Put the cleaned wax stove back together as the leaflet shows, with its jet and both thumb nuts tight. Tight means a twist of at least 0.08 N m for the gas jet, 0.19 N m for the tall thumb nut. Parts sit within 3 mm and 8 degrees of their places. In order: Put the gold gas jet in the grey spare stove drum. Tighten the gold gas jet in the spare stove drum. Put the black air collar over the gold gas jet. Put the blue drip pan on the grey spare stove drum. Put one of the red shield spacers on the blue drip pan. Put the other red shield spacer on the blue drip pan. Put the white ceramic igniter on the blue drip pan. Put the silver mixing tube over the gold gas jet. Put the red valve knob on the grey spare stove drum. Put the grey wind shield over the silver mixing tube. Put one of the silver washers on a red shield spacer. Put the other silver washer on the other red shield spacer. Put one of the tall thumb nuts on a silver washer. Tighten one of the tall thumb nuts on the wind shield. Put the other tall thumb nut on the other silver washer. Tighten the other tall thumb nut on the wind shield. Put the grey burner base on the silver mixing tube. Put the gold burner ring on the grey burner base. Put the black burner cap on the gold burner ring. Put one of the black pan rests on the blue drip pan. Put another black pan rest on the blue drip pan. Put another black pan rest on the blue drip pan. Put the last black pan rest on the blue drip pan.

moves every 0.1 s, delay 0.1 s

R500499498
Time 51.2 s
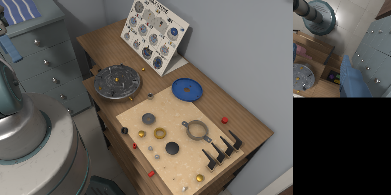C552 R360652425500600500431500572090e384510376

R503500499500499500500
R508501500500498500494
R516504502500496500500
R525507503500494500493
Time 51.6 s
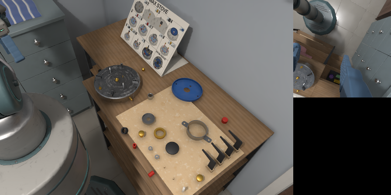C552 R363654426500600500428500570084e386510377

R533511504500492500500
R538514505501490500493
R542516505501488500500
R543516505500488499492
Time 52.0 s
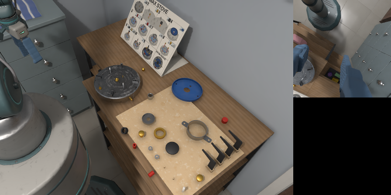C552 R379660429499600500419500558072e393513383

R543516506500488499500
R542516507501488499493
R543516507501489500500
R543518505500489499493
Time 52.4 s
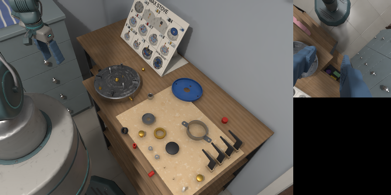C552 R398667432499600500410499543058e403517391

R543518504500488499500
R542517504501488499493
R543516505501489499500
R543516505500489499493
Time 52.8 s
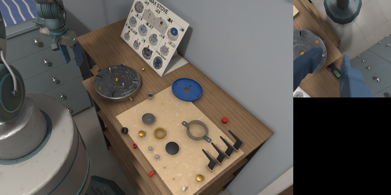C552 R416676435500600500404500527045e415523397

R544516507500488499500
R544516508501488500495
R541514506501489500500
R536511505500491499500
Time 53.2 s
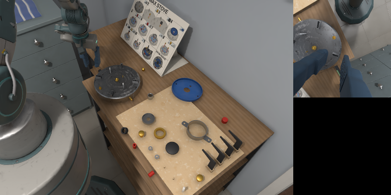C552 R435683438499600500400499509034e428531402

R527508503500494499500
R517505501501496499500
R508502500501497499500
R503500499500499499503
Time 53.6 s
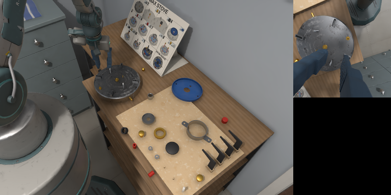C552 R444686440500600500400500502034e433534403

R500499499500500500503
R499498499500500500503
R500498499500500500503
R500499499500500500495
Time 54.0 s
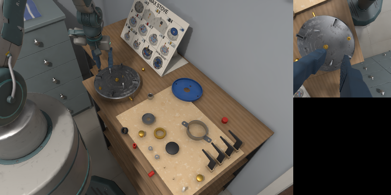C552 R444686440500600500400500502037e433534403

hold
hold
hold
R500498498
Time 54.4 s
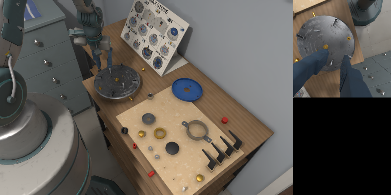C552 R444686440500600500400500502032e433534403

hold
hold
R500497497
hold
hold
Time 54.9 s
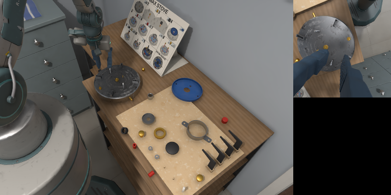C552 R444686440500600500400500502032e433534403

hold
R503499501500499500500
R507500504500496500500
R514501508501492500500
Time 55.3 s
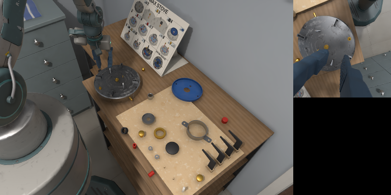C552 R445686441500600499400500499032e434534403

R521501512501489500500
R528502516500487500500
R531503519500484500500
R533503520500483499500
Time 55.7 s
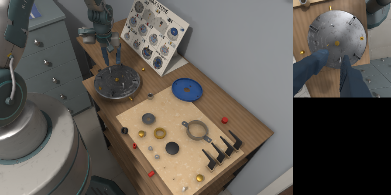C552 R456687448499600500402499479032e441539404

R533503519500483499500
R533504518501483500500
R533507518501484500500
R533512519501485499500
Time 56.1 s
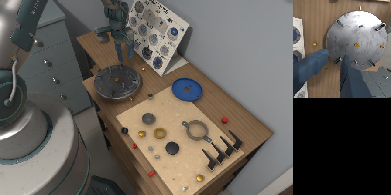C552 R471690457499600500410499456032e448547406

R531519519500485499500
R527525519500486500500
R525528518501488500500
R522527515501490499500
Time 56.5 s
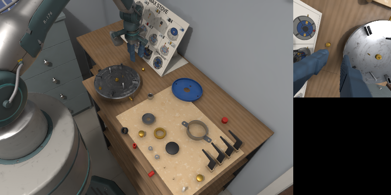C552 R483701466499600499422499438032e455564410

R518524512501492499500
R512516508501495499500
R507509504501497499500
hold
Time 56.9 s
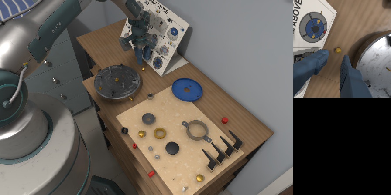C552 R489709470500600499428499431032e458575411

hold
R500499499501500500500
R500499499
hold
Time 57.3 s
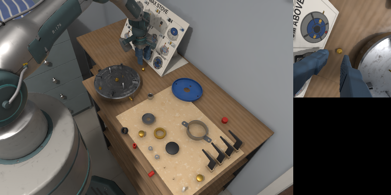C552 R489709470500600500428500431032e458575411

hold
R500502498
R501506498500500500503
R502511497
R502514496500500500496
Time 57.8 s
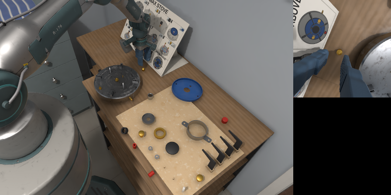C552 R489712470500600500428500431036e458578412

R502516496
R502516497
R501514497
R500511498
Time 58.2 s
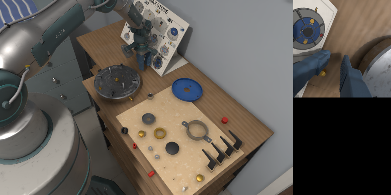C552 R490719469500600500428500431029e459584412

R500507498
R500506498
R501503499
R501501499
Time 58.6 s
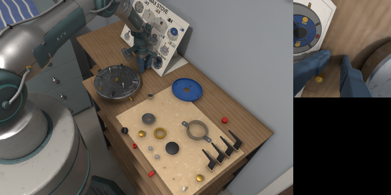C552 R490723469500600500428500431029e460587412

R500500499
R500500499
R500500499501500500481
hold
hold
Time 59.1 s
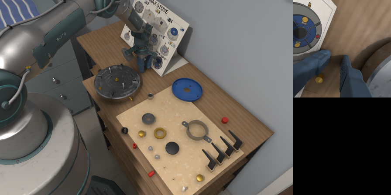C552 R490723469500600500428500431028e460587412

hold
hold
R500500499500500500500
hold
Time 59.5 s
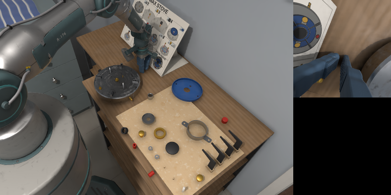C552 R490723469500600500428500431009e460587412

hold
R500498499500500500515
R500494499
R499489499501501500500
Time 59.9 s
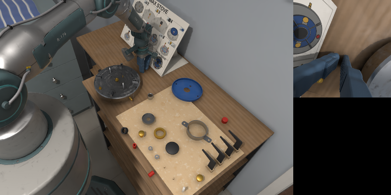C552 R491722469500600500428500431025e460587412

R499484499501502500500
R499483501500505501500
R498487503499508501500
R498491505500512502500
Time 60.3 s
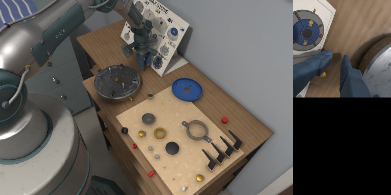C552 R490716470499600500423499436024e459582412

R497495506500515502500
R497497506500517502500
R496498507500518503500
R497499507500518503500
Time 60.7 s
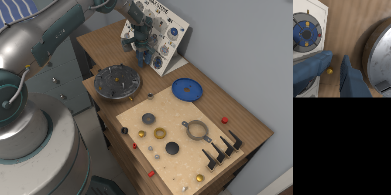C552 R489715473496600500410496457024e459584412

R497499507500518503500
R497498507500518503500
R496497507500518503500
R496498507500518502500
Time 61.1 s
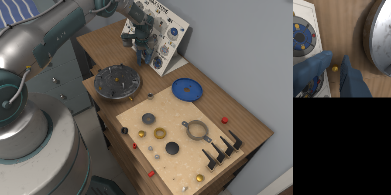C552 R487715477491600501402492483024e459588412

R496499507500518502500
R496499507500518503500
R497499507501518503500
R497498507501518502500
